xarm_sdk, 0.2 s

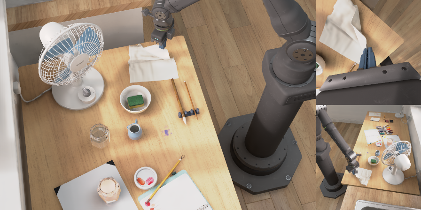R 472 -245 72, 0 0 -100, -65 -76 0, 2. Camera 730 806 1511, -11 -48 -87, -97 23 -1
arm.set_servo_cartesian([472.5, -245.4, 71.6, -179.7, -0.1, -40.7])
arm.set_gripper_position(13)

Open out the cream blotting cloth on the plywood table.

arm.set_servo_cartesian([447.9, -277.5, 52.8, -180.2, 0.1, -47.5])
arm.set_gripper_position(0)
